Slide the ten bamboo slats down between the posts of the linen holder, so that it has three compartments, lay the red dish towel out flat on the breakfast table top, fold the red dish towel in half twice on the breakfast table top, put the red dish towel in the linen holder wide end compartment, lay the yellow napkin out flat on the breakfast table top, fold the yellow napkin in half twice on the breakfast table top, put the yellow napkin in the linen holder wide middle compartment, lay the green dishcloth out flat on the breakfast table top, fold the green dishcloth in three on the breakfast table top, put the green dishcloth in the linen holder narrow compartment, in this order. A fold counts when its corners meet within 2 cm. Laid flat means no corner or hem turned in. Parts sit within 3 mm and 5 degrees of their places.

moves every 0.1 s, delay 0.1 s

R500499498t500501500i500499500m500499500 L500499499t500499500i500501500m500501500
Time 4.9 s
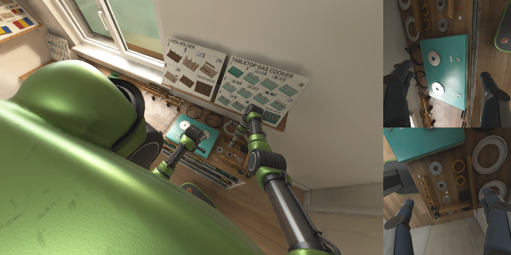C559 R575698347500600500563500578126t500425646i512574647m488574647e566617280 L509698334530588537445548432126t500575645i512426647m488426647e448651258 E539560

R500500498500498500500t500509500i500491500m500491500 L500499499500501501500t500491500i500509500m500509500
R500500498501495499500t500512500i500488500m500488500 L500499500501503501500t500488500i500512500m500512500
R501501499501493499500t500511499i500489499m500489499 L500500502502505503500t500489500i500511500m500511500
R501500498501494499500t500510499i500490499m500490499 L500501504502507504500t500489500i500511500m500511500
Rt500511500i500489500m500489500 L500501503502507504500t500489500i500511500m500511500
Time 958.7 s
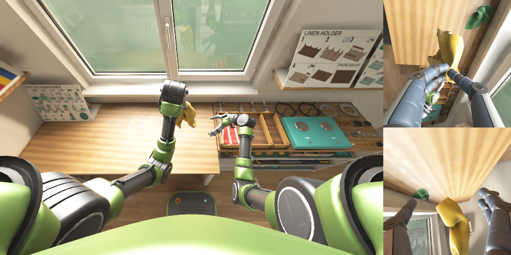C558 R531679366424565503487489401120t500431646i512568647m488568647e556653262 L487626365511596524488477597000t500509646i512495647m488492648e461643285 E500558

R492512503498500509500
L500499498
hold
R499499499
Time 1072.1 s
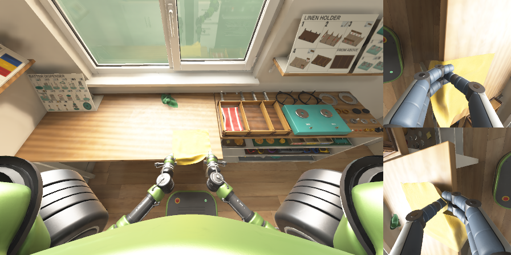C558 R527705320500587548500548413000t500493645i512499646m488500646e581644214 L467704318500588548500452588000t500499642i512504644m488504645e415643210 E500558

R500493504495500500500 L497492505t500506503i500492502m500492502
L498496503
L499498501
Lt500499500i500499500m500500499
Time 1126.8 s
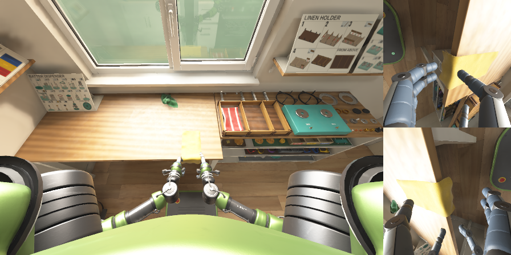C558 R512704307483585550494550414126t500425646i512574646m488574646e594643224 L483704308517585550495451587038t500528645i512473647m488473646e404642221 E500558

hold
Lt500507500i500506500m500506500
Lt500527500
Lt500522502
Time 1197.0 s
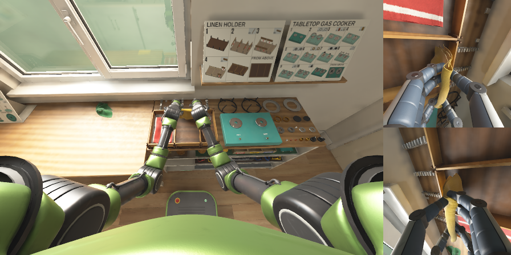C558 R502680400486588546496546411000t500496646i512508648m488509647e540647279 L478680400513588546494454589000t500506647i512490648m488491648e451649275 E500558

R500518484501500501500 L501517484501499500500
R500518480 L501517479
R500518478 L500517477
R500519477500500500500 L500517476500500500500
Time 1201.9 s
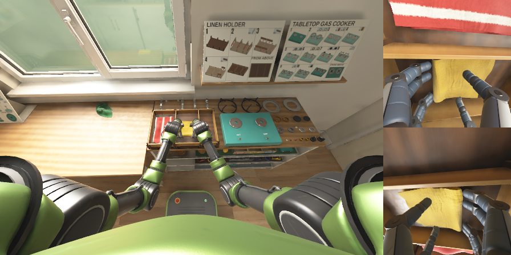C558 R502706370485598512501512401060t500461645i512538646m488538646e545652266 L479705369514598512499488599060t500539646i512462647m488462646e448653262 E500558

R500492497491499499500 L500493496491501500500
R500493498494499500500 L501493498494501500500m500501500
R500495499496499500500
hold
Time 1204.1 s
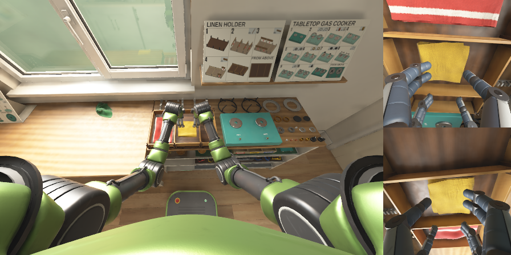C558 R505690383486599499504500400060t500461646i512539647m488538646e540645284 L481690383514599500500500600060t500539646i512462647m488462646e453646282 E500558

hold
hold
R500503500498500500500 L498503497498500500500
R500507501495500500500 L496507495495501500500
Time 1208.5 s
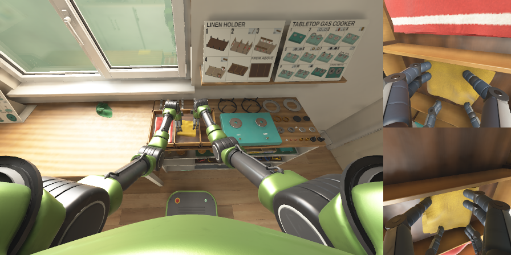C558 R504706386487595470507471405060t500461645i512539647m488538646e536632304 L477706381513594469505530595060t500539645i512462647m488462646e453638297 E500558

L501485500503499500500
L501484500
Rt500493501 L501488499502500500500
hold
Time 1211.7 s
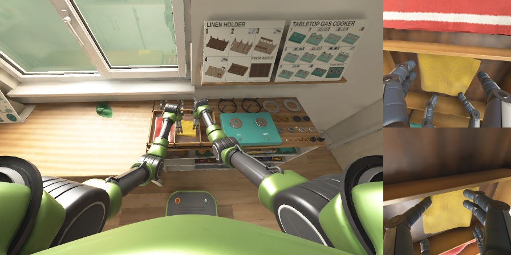C558 R504706386487595470507471405060t500461645i512539647m488538646e536632304 L478703384514598488502512599120t500569646i512432647m488432647e452644288 E500558

L500515500
hold
L499504500
L499502499
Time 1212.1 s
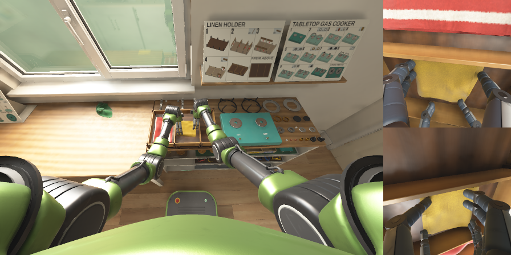C558 R504706386487595470507471405061t500461646i512539647m488538646e536632304 L478707384514598488502512599120t500569646i512432647m488432647e452643289 E500558

Rt500495501 L499502499499500500500
hold
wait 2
L500502499500500501500
Rt500495500 L500503498501500501500
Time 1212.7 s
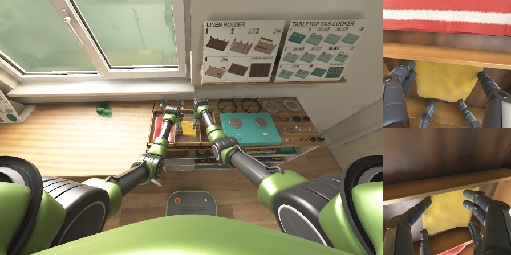C558 R504706386487595470507471405060t500461646i512539647m488538646e536632305 L478707384514598488502512599120t500569646i512432647m488432647e452643289 E500558

L500503498502500500500
L499503498502500500500
hold
hold
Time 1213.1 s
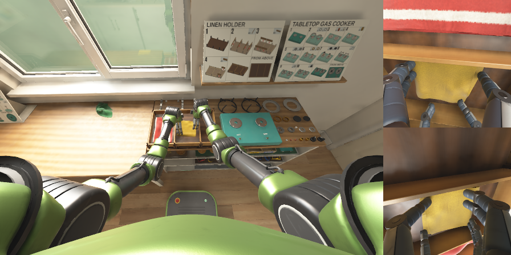C558 R504706386487595470507471405060t500461645i512539647m488538646e536632304 L478708384514599491502509600120t500569646i512432647m488432647e452644287 E500558

L500502499
hold
Li500499500
hold
Li500509500m500508500
hold
Li500509500m500508500
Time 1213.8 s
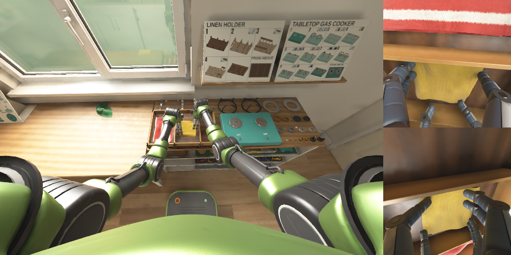C558 R504706386487595470507471405060t500461645i512539647m488538646e536632305 L477708384514599491502508600118t500569646i512434647m488434647e452644287 E500558

Li500507500m500507500
hold
Li500503500
hold
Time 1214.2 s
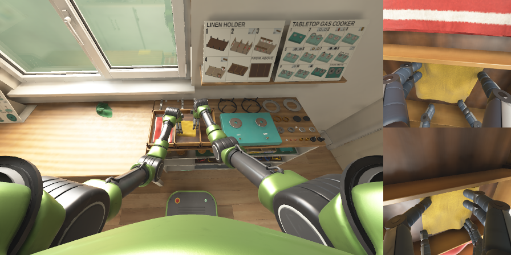C558 R504706386487595470507471405060t500461645i512539647m488538646e536632305 L477708384514599492502508600107t500569646i512445647m488445647e452644287 E500558

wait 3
L499501498504499500500
L499500497508498500500
L499499497511498500500
L499497497513498500500
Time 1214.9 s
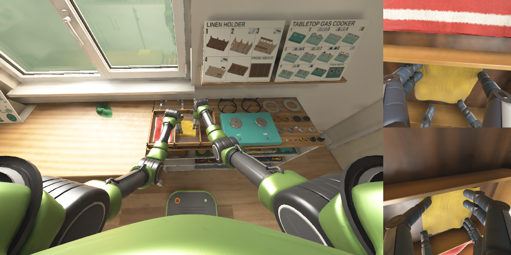C558 R504706386487595470507471405060t500461645i512539647m488538646e536632304 L477708384514599497501503600107t500569646i512446647m488445647e452645284 E500558

L499496497514498500500
L500496496513498500500
L500498497510499500500
hold
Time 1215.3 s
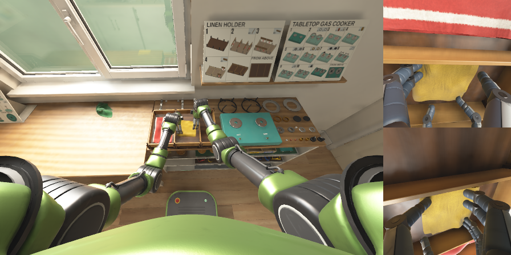C558 R504706386487595470507471405061t500461645i512539647m488538646e536632304 L477707383514598511499489599107t500569646i512445646m488445647e451649277 E500558

hold
hold
hold
Rt500496501 Lt500490500
Lt500479503
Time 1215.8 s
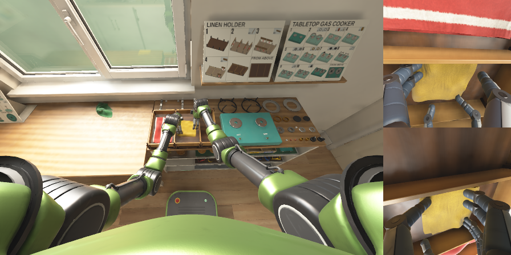C558 R504706386487595470507471405061t500461645i512539647m488538646e536632305 L477706383514598514499486599107t500569646i512445646m488445647e450650274 E500558

Lt500473503
Lt500475500
Lt500482497
Lt500490497
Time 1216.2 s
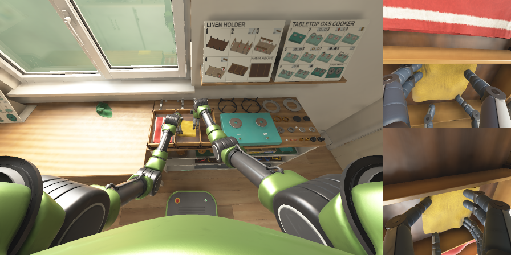C558 R504706386487595470507471405060t500461646i512539647m488538646e536632305 L477706383514598514499486599077t500539648i512445646m488445647e450650274 E500558

hold
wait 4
L500503499498500500500
L500504500496500500500
L500505501494501500500
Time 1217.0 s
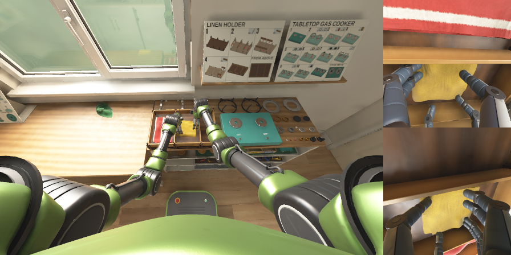C558 R504706386487595470507471405060t500461646i512539647m488538646e536632305 L477706383514598513499487599070t500532645i512445646m488445647e450650274 E500558

Rt500495500 L500506501493501500500
L500506501493501500500
L500506500493501500500
hold
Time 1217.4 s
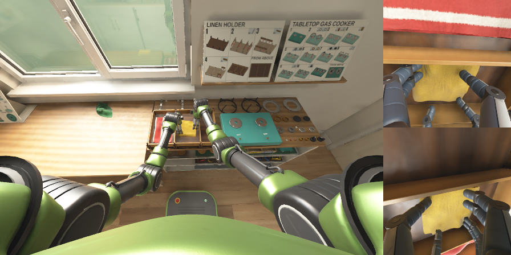C558 R504706386487595470507471405060t500461645i512539647m488538646e536632305 L477707384514599506500494600070t500532645i512445646m488445647e451648279 E500558

L500504499497500499500
hold
L500502499
Rt500495501 L500502499500500500500
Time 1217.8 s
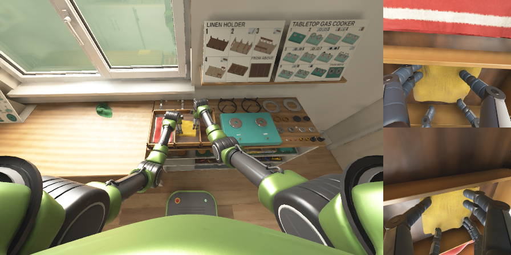C558 R504706386487595470507471405060t500461645i512539647m488538646e536632304 L477708384514599501500499600070t500532645i512445646m488445647e451647281 E500558

hold
hold
Lt500515500
hold
hold
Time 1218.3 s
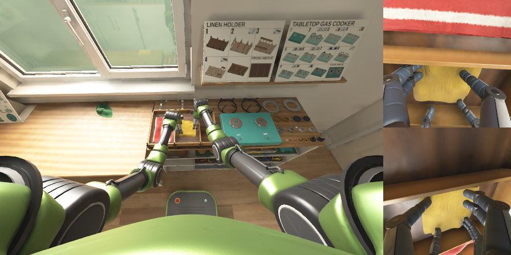C558 R504706386487595470507471405060t500461646i512539647m488538646e536632304 L477708384514599501500499600073t500535646i512445646m488445647e451647282 E500558

hold
hold
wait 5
Lt500487500
hold
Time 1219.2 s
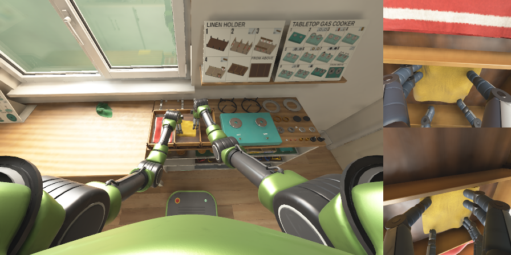C558 R504706386487595470507471405060t500461646i512539647m488538646e536632304 L477708384514599501500499600085t500547645i512445646m488445647e451647282 E500558

hold
hold
hold
hold
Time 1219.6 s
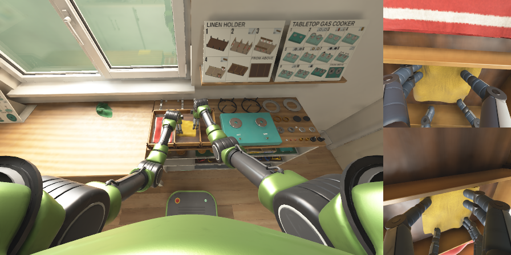C558 R504706386487595470507471405060t500461646i512539647m488538646e536632304 L477708384514599501500499600072t500534645i512445646m488445647e451647282 E500558

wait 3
L500503499499500500500
Rt500495500 L500504500498500500500
L501505500496501500500
L501506499496501500500
L501505499
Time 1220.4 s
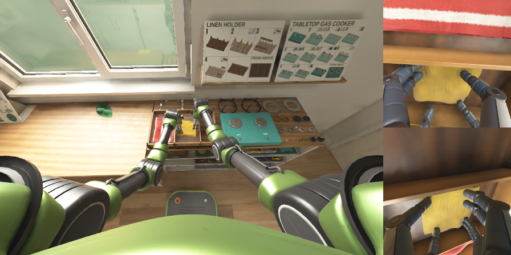C558 R504706386487595470507471405061t500461645i512539647m488538646e536632305 L477709384514599498501502600072t500534645i512445646m488445647e452646283 E500558

hold
hold
Rt500496501
hold
hold
Lt500514501
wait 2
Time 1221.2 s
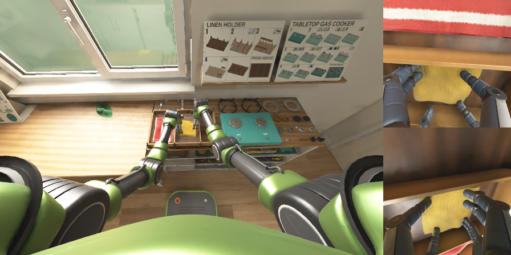C558 R504706386487595470507471405060t500461646i512539647m488538646e536631305 L477709384514599497501503600073t500534645i512445646m488445647e452645284 E500558

Lt500509500
hold
hold
hold
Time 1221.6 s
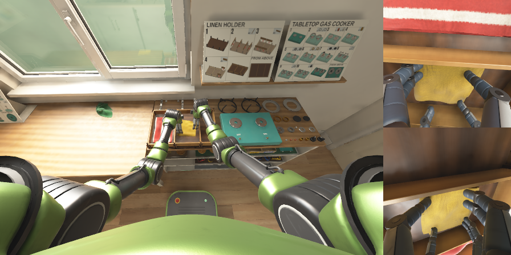C558 R504706387487595470507471405061t500461646i512539647m488538646e536631305 L477709384514599497501503600079t500542645i512447646m488445647e452646285 E500558

hold
Rt500497500
hold
hold
Lt500500501
hold
hold
Lt500501500
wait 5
R500501498t500496501 L500503498
R500499498 L499502497
R500495498 L500497498
R500491498 L500492498
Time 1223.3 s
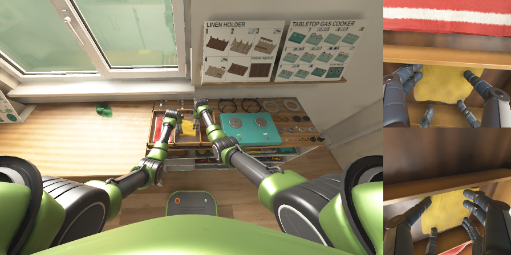C558 R504706386487595470507471405061t500460646i512539647m488538646e536632305 L477709384514599497501503600078t500541645i512446646m488445647e452646284 E500558

R501485498 L500487499
R501481498500500500500t500501500 L500482499
R501478498504500500500t500503499 L500478500
R501477497509501500500 L502475500
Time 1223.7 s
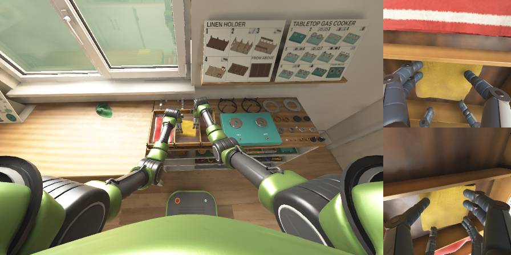C558 R504702385487594469507470405064t500458646i512539647m488538646e537632303 L477706383514599496501504600079t500542645i512446647m488445647e452646283 E500558

R500476497513502500500 L504470503
R500475498514502501500t500501500 L507467505
R500477498513502501500 L507468506501500500500
R500481498510501501500 L507474504
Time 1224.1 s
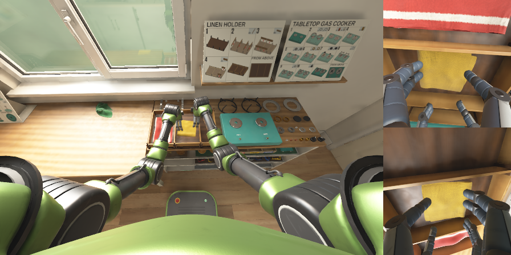C558 R504695385487597480506481402061t500461645i512539647m488538646e538638296 L478697384514599496501504600079t500542645i512446647m488445647e452645284 E500558

R500487498506501500500 L504483502
hold
hold
hold
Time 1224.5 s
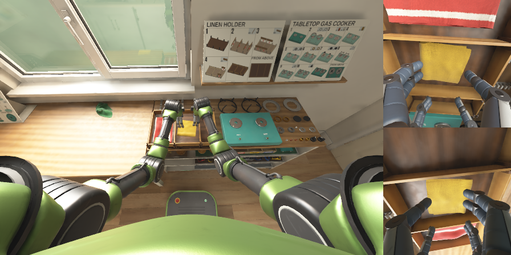C558 R504690385486598489505490401060t500461645i512539647m488538646e539641291 L480691386514599497501503600079t500542645i512446647m488445647e453644286 E500558

hold
R499503500499500500500 L499503501498500500500t500507500i500506500m500507500
R498508500497499500500 L497509503496500500500
R495514501494499500500 L493516506494501500500
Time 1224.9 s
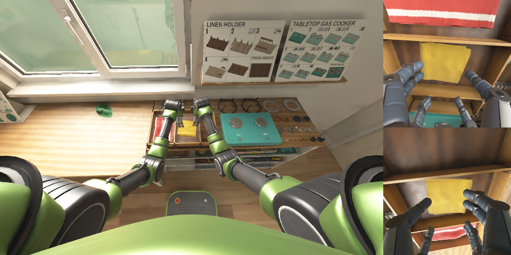C558 R504690385486598489505490401060t500461646i512539647m488538646e539641291 L480691386514599496501503600079t500543646i512447647m488447647e453644286 E500558

R494520502491499500500 L490521508491501500500
R494522501489499500500 L490523508490501500500
R495523500489498500500 L491523507489501500500
R496521499492499500500 L494522504492501500500
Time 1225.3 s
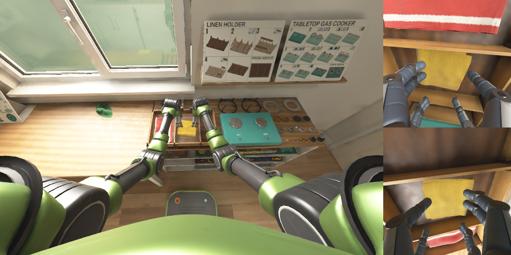C558 R502697386487597479506480402060t500461646i512539647m488538646e537637296 L477697388514598486502514599080t500549645i512452647m488452647e453641292 E500558

R497519499494499500500 L496519501494501500500
R497518498 L498517499
R498517497497499500500 L498515498498501500500
R499514498 L499512498
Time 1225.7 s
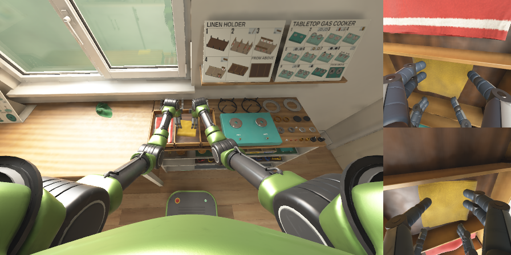C558 R501703385487595472507473404060t500461646i512539647m488538646e536633302 L476704389514597479503521598080t500549645i512452647m488452647e453637298 E500558

R500510498 L500509499499500500500
L500505500499500500500
R501503498
Lt500501500
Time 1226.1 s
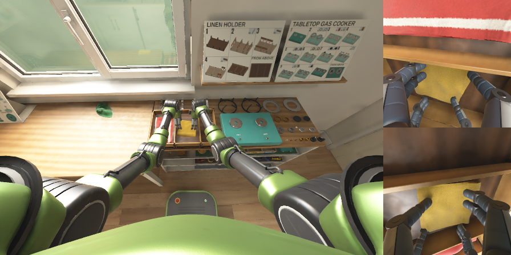C558 R501706386487595471508472404059t500462645i512539647m488538646e535632304 L476706389514597478503522598079t500548645i512452647m488452647e453636299 E500558

Rt500498500
hold
Lt500502500
L500502498
Rt500497501 L500503498t500503500
R501502498
R503502498
R505502499t500497501 Lt500504500
R506502499
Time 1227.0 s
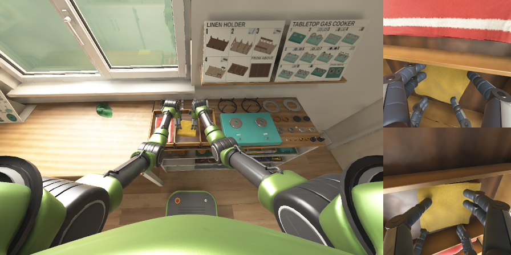C558 R501706386487595472508473404059t500462645i512539647m488538646e535632304 L476707390514597479504521598079t500548645i512452647m488452647e453636300 E500558

R506502499
R507502499t500496500
R507502500
R507502500 Lt500505501
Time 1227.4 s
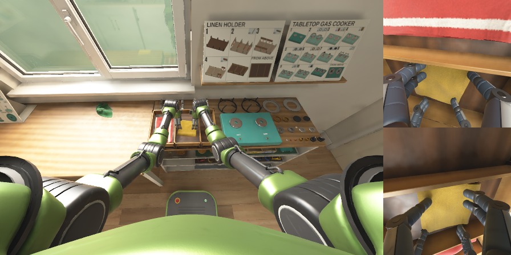C558 R502706386487595472508473404060t500461646i512539647m488538646e536632304 L476707390514597479504521598079t500548645i512452647m488452647e453636300 E500558

R506501500
hold
Lt500506500
hold
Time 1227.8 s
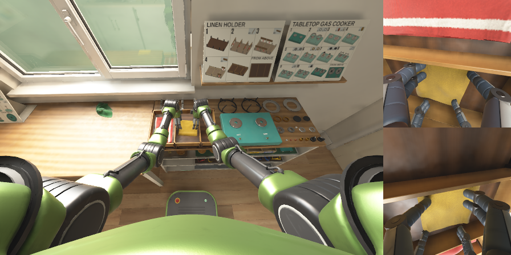C558 R504706387487595472508473404061t500460645i512539647m488538646e537632304 L476706390514597479504521598079t500548646i512452647m488452647e453636300 E500558

Lt500506499
Rt500498501 Lt500507499
hold
R501501498 L500502498
R501499498 L500500498
R501495499 L500496498
R501491499t500499500 L500491498
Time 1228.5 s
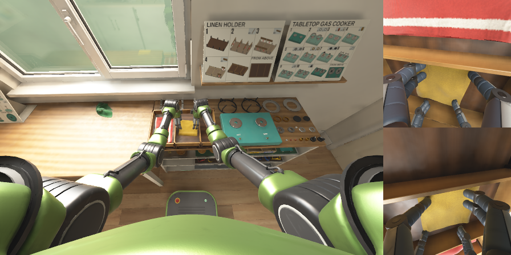C558 R504706387487595472508472404061t500460646i512539647m488538646e537632304 L476706390514597479504521598081t500550645i512452647m488452647e453636300 E500558

R501486500 L500486498
R500482499t500501499 L500481497500500500500t500498500
R500478497505501500500 L502478495504499500500t500496500
R500475494510502500500t500501500 L505475493508499500500t500495500
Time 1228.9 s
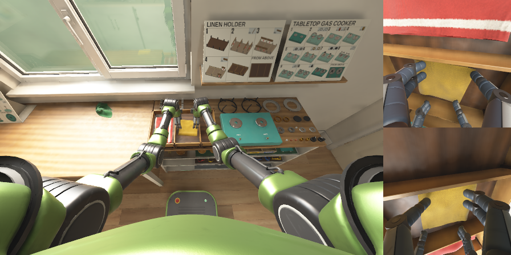C558 R504703386487595471508472404062t500459646i512539647m488538646e537632303 L476703388514597478504522598085t500554645i512452647m488452647e453637298 E500558

R500471491514502500500t500501500 L509470488512498500500
R500469488515502500500 L512466484513498500500
R500471488513502500500 L513468483512498500500
R501477490510502500500 L511473485509499500500
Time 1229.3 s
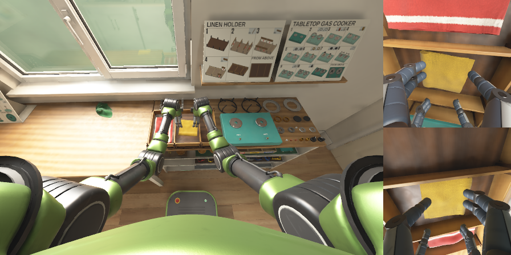C558 R504694385486598483506484401061t500461646i512539647m488538646e538639294 L478695386514598488502511599080t500549645i512452647m488452647e453642290 E500558

R501485494507501500500 L508483490
hold
R500497498
hold
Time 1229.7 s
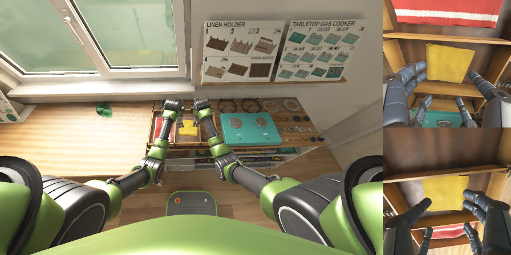C558 R504689383486599493504493400061t500461645i512539647m488538646e540643288 L480688383514599496501503600080t500549645i512452647m488452647e453645284 E500558

hold
hold
hold
R500495494501500500500 L499496492501500500500
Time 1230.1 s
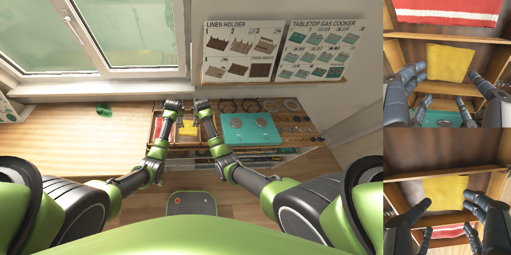C558 R504688383486599493504494400061t500461645i512539647m488538646e540643287 L481688383514599496501504600080t500549645i512452647m488452647e453645284 E500558

R501491488502500500500 L498492485
R503486476504501501500 L497487473503499500500
R505484466506501501500 L496483463503499500500
R506485458506501500500 L496485455504499500500
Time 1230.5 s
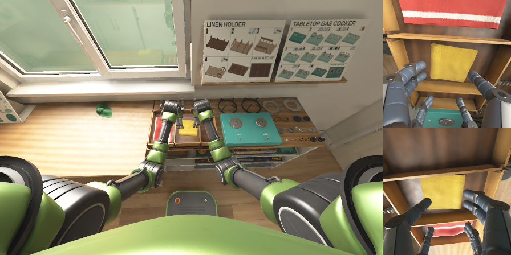C558 R505686379486599496504496400060t500461645i512539647m488538646e540645284 L480686378514599498500502600080t500549645i512452647m488452647e452647280 E500558

R505487455506501500500 L496489452504500500500
R504491453505501500500 L497493451504500500500
R504494454 L497496452503500500500
R503496460503500500500 L498497459503500500500
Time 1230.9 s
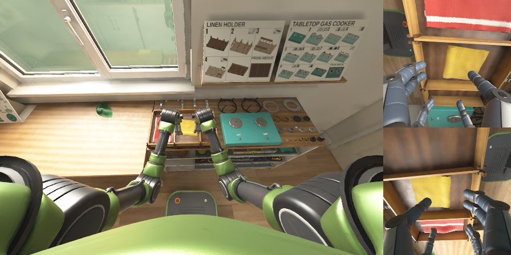C558 R506682366486599503503503400060t500461645i512539647m488538646e544650271 L479682364514599503500497600080t500549645i512452647m488452647e449652267 E500558

R501498468 L499498469
R501499479 L499499481
hold
R500499496500500500500
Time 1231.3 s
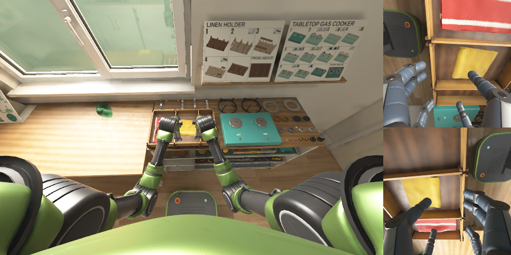C558 R507681356486599505503506400060t500461645i512539647m488538646e547653261 L478682355514599505500495600080t500549645i512452647m488452647e447654256 E500558

hold
hold
hold
hold
hold
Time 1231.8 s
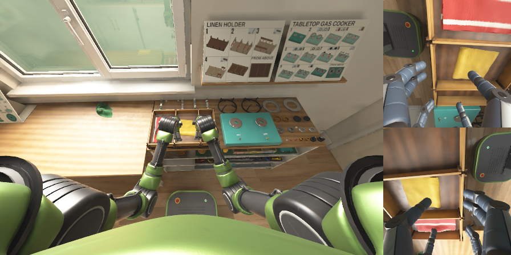C558 R507681356486599505503505400060t500461645i512539647m488538646e548653259 L478682354514599505500495600080t500549645i512452647m488452647e447654255 E500558

R500500499 L501499498
hold
hold
L500499499
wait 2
B500503500
B500512501
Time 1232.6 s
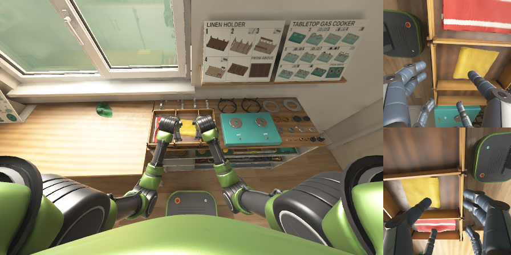C558 R507681356486599505503505400060t500461645i512539647m488538646e548653260 L478681354514599505500495600080t500549645i512452647m488452647e447654255 E500558

B500526501
B500540501
B501550502
B501558503
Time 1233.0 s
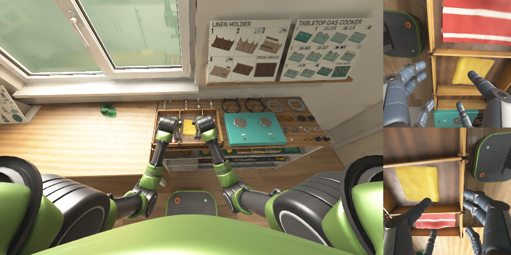C558 R505681356485599505503505400060t500461645i512539647m488538646e548653260 L477681354514599505500495600080t500549645i512452647m488452647e447654255 E500558

B500563503
B500564502
B500560502
B501554503
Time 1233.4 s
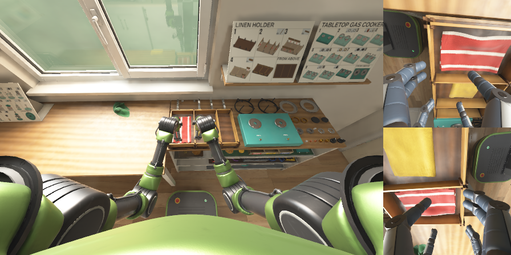C558 R507681356486599505503505400060t500461645i512539647m488538646e552653259 L479682354514599505500495600080t500549645i512452647m488452647e450654255 E500558

B500546503
B501535502
B500521501
hold
